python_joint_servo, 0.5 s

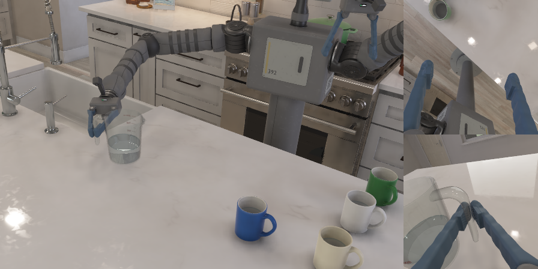R joints 69 67 -81 83 -16 7 -80, 749 -407 121, 90 38 -21, 36 -93 -10, 0. L joints 148 44 -108 92 -106 145 -162, 416 262 429, 0 -1 -100, 46 -89 1, 124. Camera 1702 436 789, -79 -39 -47, -46 88 6
right.servo_j([1.201, 1.162, -1.416, 1.454, -0.284, 0.118, -1.388])
right.gripper.move(0.000)
left.servo_j([2.576, 0.770, -1.893, 1.598, -1.854, 2.536, -2.824])
left.gripper.move(0.124)

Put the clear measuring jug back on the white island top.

right.servo_j([1.035, 1.127, -1.245, 1.363, -0.287, 0.183, -1.493])
left.servo_j([2.576, 0.770, -1.893, 1.598, -1.854, 2.537, -2.825])
